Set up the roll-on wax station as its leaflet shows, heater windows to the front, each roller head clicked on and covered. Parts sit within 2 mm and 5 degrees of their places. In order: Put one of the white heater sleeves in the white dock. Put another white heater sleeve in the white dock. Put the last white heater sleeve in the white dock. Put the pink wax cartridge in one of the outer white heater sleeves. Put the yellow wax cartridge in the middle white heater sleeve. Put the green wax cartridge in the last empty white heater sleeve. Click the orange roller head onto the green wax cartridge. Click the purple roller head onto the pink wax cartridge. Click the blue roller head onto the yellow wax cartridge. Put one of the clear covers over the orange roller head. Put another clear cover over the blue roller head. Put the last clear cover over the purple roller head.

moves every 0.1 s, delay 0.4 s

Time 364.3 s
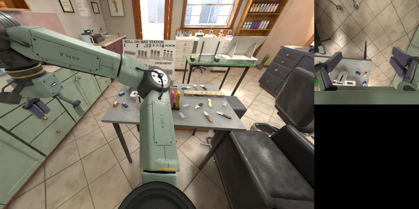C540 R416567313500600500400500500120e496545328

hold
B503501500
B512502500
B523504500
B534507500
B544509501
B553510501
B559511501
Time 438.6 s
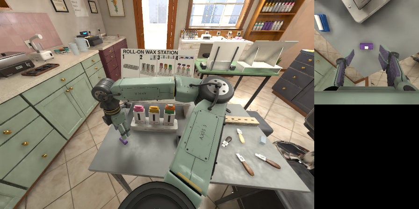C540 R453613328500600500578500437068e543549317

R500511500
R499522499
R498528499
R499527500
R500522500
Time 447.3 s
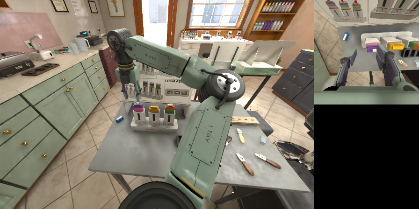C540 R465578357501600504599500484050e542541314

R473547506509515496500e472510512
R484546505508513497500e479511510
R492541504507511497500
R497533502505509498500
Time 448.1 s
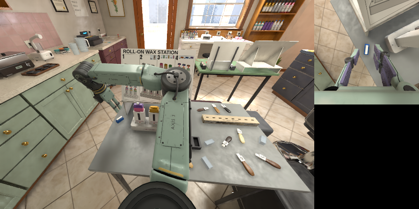C540 R436605365517595524583499445040e513546327

R501502500
hold
R500501500
hold
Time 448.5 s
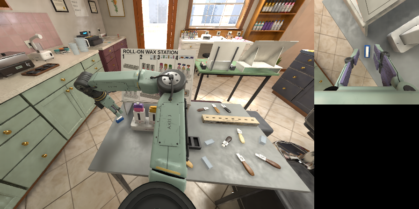C540 R436612365520594527579500439040e512548328

hold
R499511497500502499500
R499522495500503499500
R500526497
R501525499
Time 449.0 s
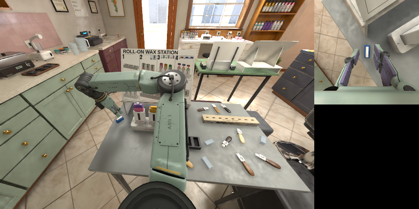C540 R436613365520594527579500439040e512548328

R501521500
R500516500
R500509500
hold
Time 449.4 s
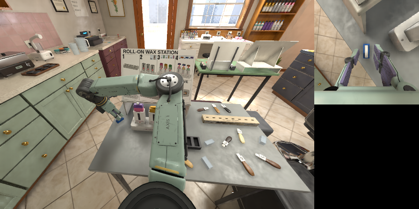C540 R436620363522594526578499437040e511551329

hold
R500500500500500500460
R500500500
hold
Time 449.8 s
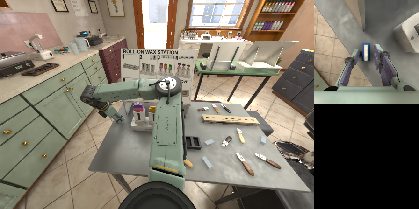C540 R436628363522594526578499437040e511555331

hold
hold
hold
R500498500
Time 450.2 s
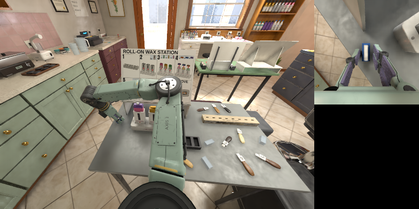C540 R436628363522594526578499437032e511555331

R500486500
R501474500
R501471500
R500475501
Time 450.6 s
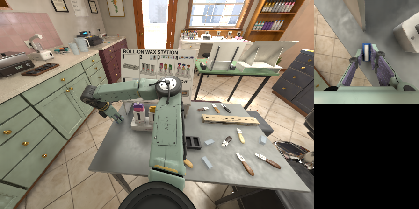C540 R436628363522594526578499437022e511555331

R500486501500500500500
R500495500
hold
hold
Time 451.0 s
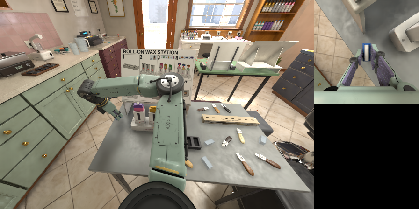C540 R437619363522594526578500437022e511550329

R500492500500496500500
R500481500500490500500
R501467500500480500500e515491494
R503456500500471500500e524500495
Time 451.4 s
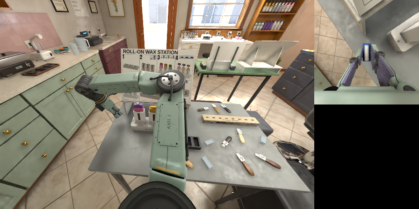C540 R437615363522594526578500437022e511549328

R509449500500465500500e532500492
R516448499500462500500e537497488
R526452497500462500500
R535459495500462500500
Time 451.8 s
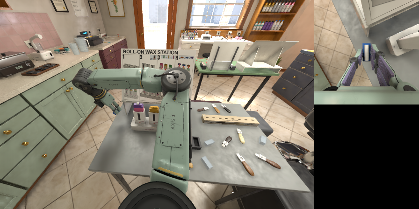C540 R437605363515594531590500456022e515546327

R544470494499462500500
R549478492499462499500e551517476
R551481490499462499500
R552482488500462500500
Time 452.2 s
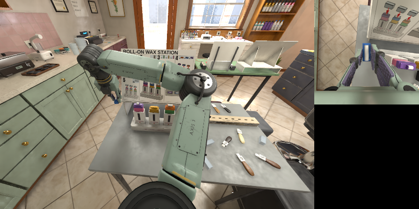C540 R446583362496594535599500511022e531545322

R552488488499463500500e536523476
R553493488499462499500e534510469
R554496489499462499500e531499464
R551499491499465500500e524494466
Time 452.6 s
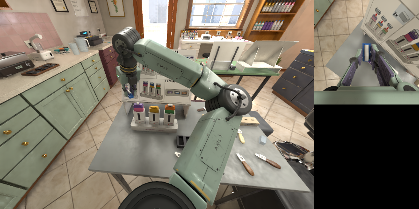C540 R467572358478594527578500563022e553552311

R544503493499472500500e518492470
R535506495499481499500e513497479
R523505497500491499500e508503489
R511504498500497500500e505505494
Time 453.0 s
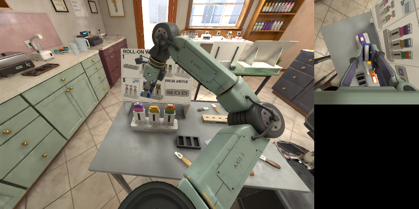C540 R490569353468594512532499595022e568558298

R505503500
hold
R500501501
R500501500
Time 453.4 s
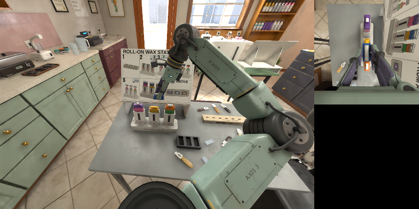C540 R503571351466594503509500600022e574557289

hold
hold
hold
R492506501
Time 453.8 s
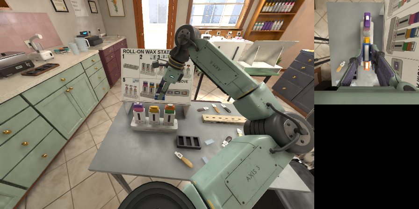C540 R503572351466594503508500600022e575558288

R484513503
R482520503
R486525503
R493522501
R497517500
